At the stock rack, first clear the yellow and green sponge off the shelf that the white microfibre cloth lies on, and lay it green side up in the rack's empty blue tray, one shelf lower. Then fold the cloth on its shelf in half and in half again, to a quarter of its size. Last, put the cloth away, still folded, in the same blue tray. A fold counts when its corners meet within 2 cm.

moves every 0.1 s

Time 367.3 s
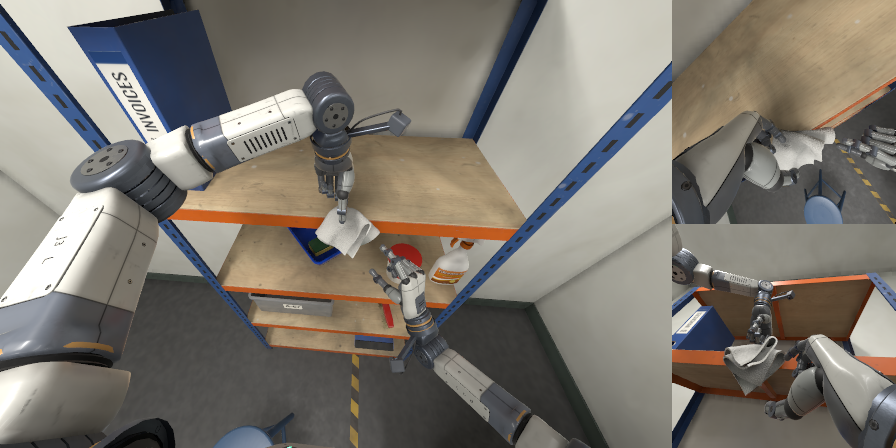C548 R525615322441498581518402511048t515504624i515590625m506544574r490540566l479539559e579608235 L502586338502592460491460409028t515483624i515424625m507457574r490460566l478461560e438545308

R511505486499500500500
R510504487
R506502492
Li500497501
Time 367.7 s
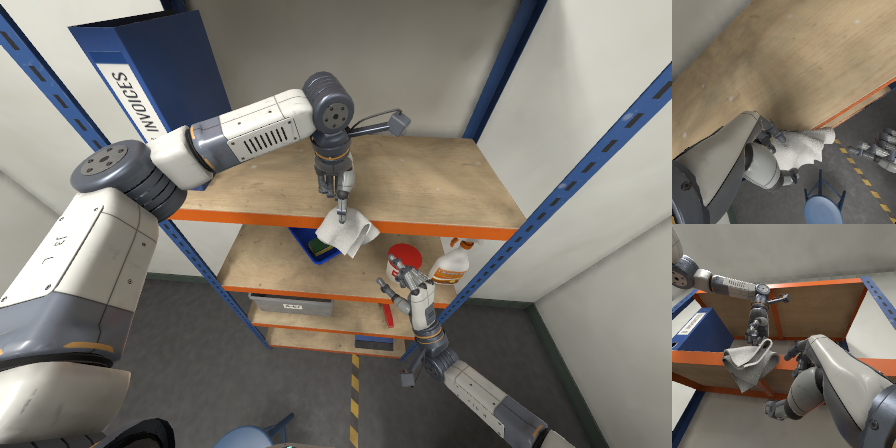C548 R529617317441499581518402512048t515504624i515590625m506544574r490540566l479539559e582606231 L502586338502592460491460409028t515483624i515424625m507457574r490460566l478461560e438545308

hold
hold
L500502505
R500500500500500499500 L501502510
L501502513
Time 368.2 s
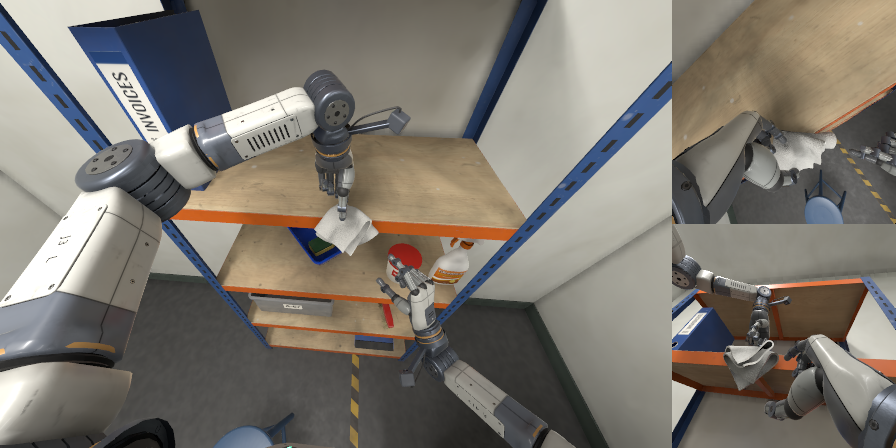C548 R529617317441500581517402512048t515504624i515590625m506544574r490540566l479539559e582606231 L502586341501591460491460409027t515483624i515425626m507457574r490460566l478461560e439545308

L501502514i499495500
L501502514
L502501513
L501501513i500494500
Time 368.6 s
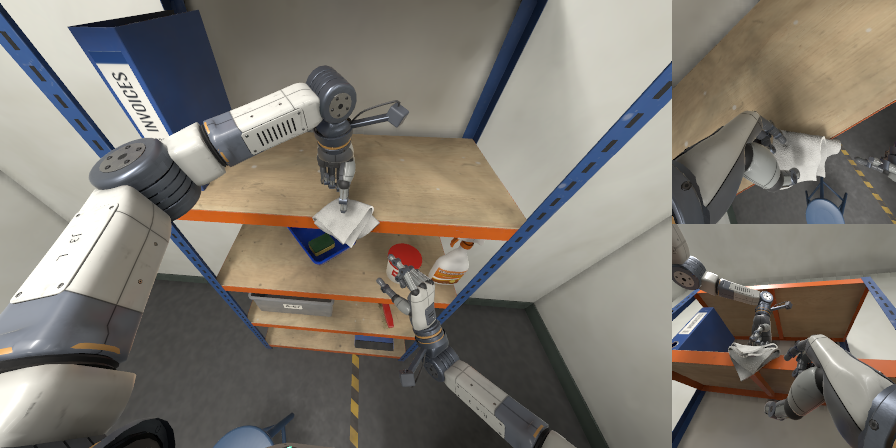C548 R529617317441500581517402512048t515504624i515590625m506544574r490540566l479539559e582606231 L503586346501591459491460409028t515483624i515424625m507457574r490460566l478461560e443545309

L501502513
L501502514
L501501514
L501501514
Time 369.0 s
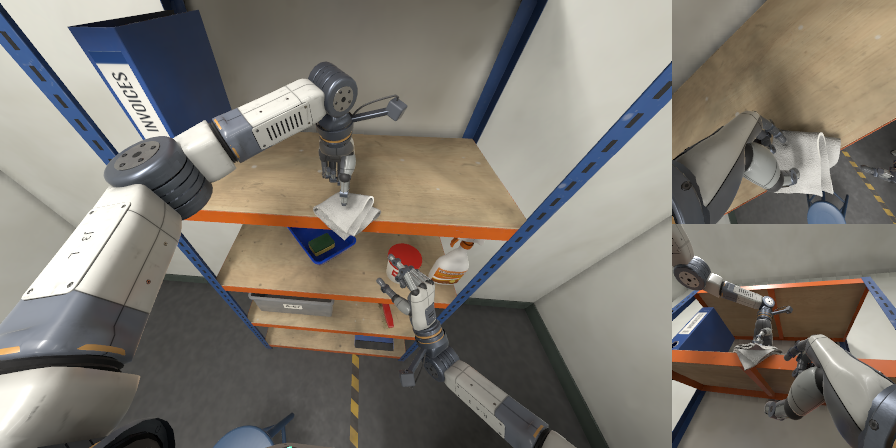C548 R529617317441500581517402512048t515504624i515590625m506544574r490540566l479539559e582606231 L503586352501591459491459409028t515483624i515423625m507457574r490460566l478461560e446544309

L501502513i499495500
L502502513
L501501512
L501501508
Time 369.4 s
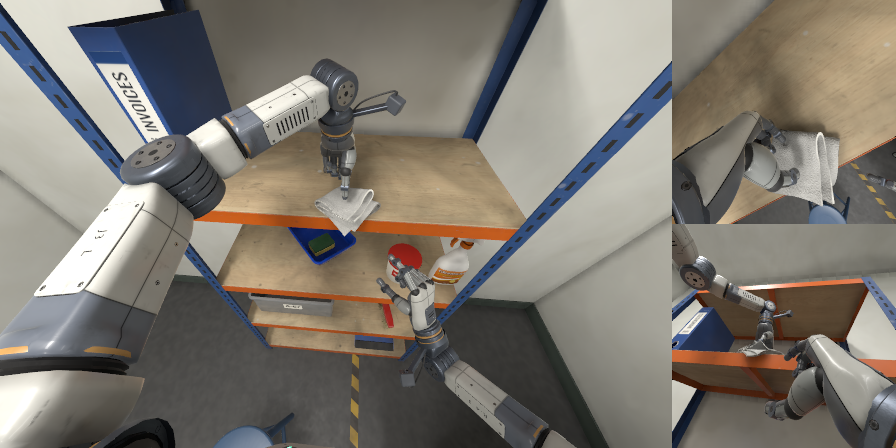C548 R529617317441500581517402512048t515504624i515590625m506544574r490540566l479539559e582606231 L504586357501591459491460409029t515483624i515423625m507457574r490460566l478461560e451544309

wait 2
Li500497501
hold
L500501501
L499496500
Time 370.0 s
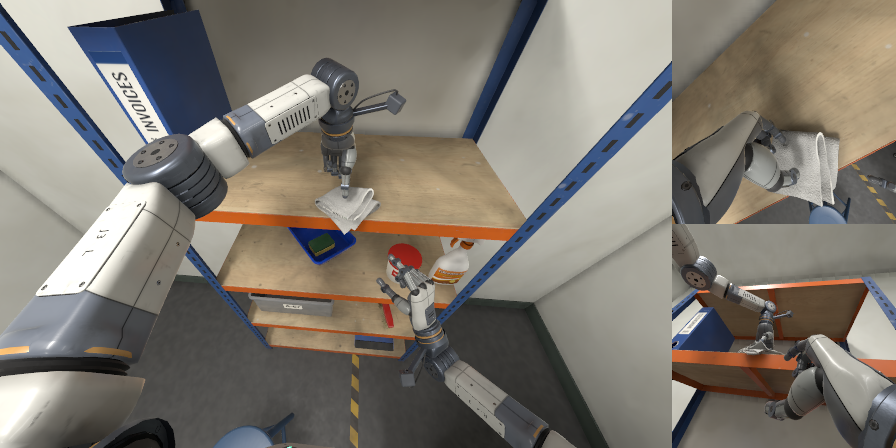C548 R529617317441500581517402512048t515504624i515590625m506544574r490540566l479539559e582606231 L504586357501591460491460409028t515483624i515423626m507457574r490460566l478461560e452544309

L499490499i501497500
L500486498
L500484497i501500500
L499481494i500503500
